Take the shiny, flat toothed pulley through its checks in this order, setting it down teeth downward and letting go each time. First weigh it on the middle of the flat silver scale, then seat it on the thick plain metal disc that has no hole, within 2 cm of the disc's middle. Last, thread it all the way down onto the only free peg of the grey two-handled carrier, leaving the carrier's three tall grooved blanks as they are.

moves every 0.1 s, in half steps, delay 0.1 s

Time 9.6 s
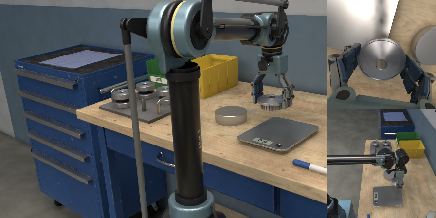C519 R582618597500600505432497573096

R500508397
R499520407
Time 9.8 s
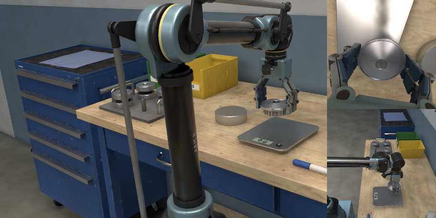C519 R583620583500600505432496573096

R498532438
R497538468
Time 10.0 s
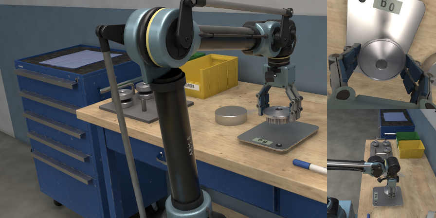C519 R582622577500600505432497573096

R498532487
R497518494
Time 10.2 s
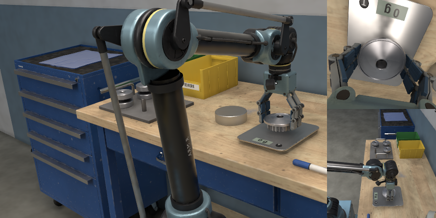C519 R582627574500600504432497573096

R499506499
R499502499500500500524
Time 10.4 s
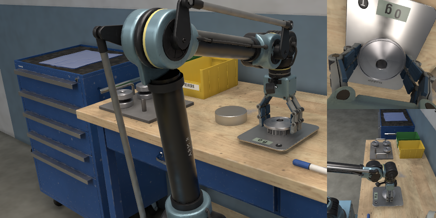C519 R582629574500600504432497573096

R499500499
hold
